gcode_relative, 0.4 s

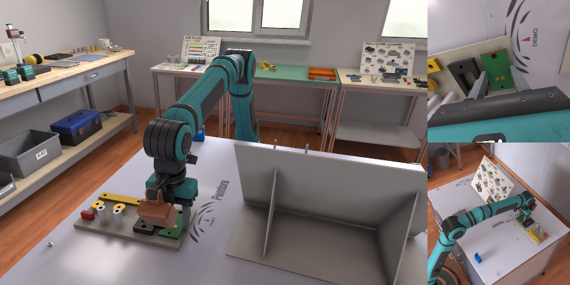R 902 -22 28, 0 0 -100, -6 100 0, 49. Base. Camera 1367 232 520, -84 -28 -47, -31 95 0

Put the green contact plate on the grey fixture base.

G91 G1 X-4.9 Y0.6 Z53.7 A0.0 B0.0 C0.0 S38.7
